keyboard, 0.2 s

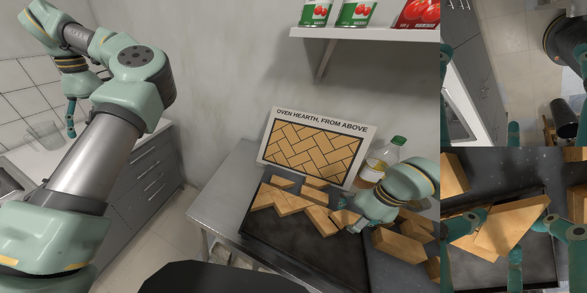R 432 513 252, -2 100 9, 27 9 -96, 51, tips 0 -43 146, 23 17 145, -25 17 145. L -364 248 430, 0 100 0, 99 0 -14, 142, tips 0 82 147, 71 -41 147, -71 -41 147. Base. Camera 628, 0 63 78, 100 0 0

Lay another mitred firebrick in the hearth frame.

R> f3 s1 x14 index 0 -1 0 middle -1 0 0
